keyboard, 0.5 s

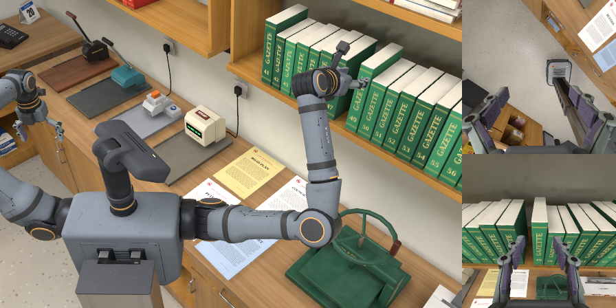R 335 651 967, 66 34 67, 71 0 -70, 55. L -597 953 1037, 0 100 0, 100 0 0, 106. Camera 1526, 1 70 72, 100 -1 0

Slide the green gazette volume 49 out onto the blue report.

R> d26 w27
